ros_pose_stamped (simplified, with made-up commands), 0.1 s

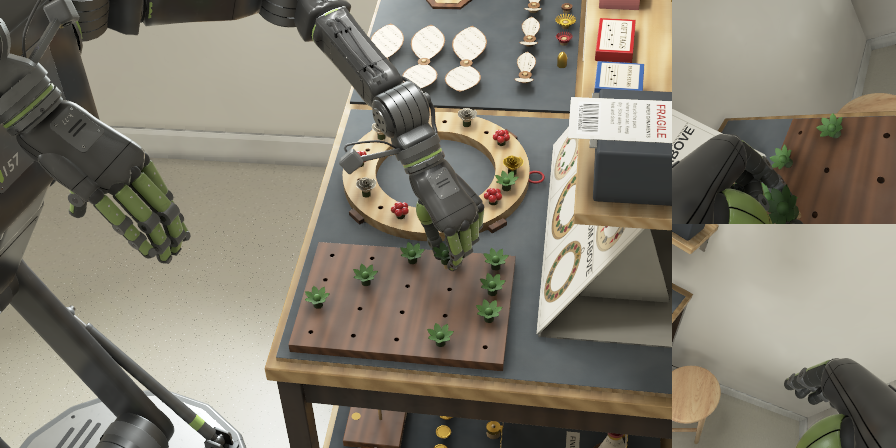R 447 -229 499, 0 0 -100, 100 0 0, 96, tips 15 -12 123, 21 106 124, 4 106 125, -13 107 122, -28 104 102. L 595 216 81, 4 -3 -100, -86 52 -5, 5, tips 15 -32 124, 16 -62 124, 6 -44 73, -10 -40 65, -21 -39 59. Base. Camera 1036 -837 1217, -37 63 -68, 90 43 -9
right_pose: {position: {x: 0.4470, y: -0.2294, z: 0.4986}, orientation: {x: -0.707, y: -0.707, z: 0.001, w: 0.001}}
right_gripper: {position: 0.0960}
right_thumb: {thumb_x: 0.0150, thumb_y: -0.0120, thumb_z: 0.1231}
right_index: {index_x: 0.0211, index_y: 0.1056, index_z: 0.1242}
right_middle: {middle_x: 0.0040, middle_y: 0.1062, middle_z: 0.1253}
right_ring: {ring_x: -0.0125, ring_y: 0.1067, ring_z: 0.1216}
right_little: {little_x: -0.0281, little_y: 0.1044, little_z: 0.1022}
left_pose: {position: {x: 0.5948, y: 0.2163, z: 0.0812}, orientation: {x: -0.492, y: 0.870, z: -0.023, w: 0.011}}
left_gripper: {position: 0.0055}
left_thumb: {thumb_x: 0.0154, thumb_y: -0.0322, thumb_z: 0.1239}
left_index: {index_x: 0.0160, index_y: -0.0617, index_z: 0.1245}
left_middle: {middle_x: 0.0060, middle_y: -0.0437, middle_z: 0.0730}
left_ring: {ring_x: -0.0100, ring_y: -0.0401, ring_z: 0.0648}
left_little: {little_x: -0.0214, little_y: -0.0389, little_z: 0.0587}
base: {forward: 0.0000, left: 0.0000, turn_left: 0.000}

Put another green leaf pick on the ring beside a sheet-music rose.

right_pose: {position: {x: 0.4465, y: -0.2294, z: 0.4988}, orientation: {x: -0.707, y: -0.707, z: 0.000, w: 0.001}}
left_pose: {position: {x: 0.5645, y: 0.2469, z: 0.0971}, orientation: {x: -0.492, y: 0.870, z: -0.023, w: 0.010}}
left_gripper: {position: 0.0000}
left_thumb: {thumb_x: 0.0163, thumb_y: -0.0402, thumb_z: 0.1221}
left_index: {index_x: 0.0169, index_y: -0.0536, index_z: 0.1228}
left_middle: {middle_x: 0.0066, middle_y: -0.0437, middle_z: 0.0706}
left_ring: {ring_x: -0.0100, ring_y: -0.0408, ring_z: 0.0629}
left_little: {little_x: -0.0210, little_y: -0.0397, little_z: 0.0564}
base: {forward: 0.0001, left: 0.0000, turn_left: 0.000}
